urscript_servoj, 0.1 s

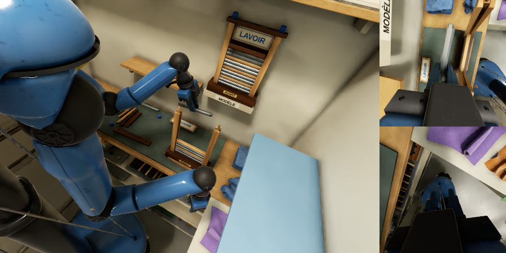R joints 35 -8 118 0 -110 0, 321 -385 981, 0 0 -100, -58 -82 0, 26. L joints -34 35 96 2 -108 -43, 564 -125 1198, 31 -26 -91, -94 -24 -25, 16. Torso joints 831. Base. Camera 39 -481 1696, 59 40 -70, 67 -73 15
servoj([0.6148, -0.1469, 2.0662, 0.0004, -1.9226, -0.0005]) # right
rq_move(184) # right
servoj([-0.6004, 0.6141, 1.6801, 0.0382, -1.8787, -0.7444]) # left
rq_move(211) # left
set_torso([0.831])
set_base([0.000, 0.000, 0.0000])

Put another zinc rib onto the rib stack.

servoj([-0.6866, 0.6640, 1.6654, -0.0100, -1.8997, -0.6278]) # left
rq_move(255) # left
set_base([0.000, 0.000, 0.0001])
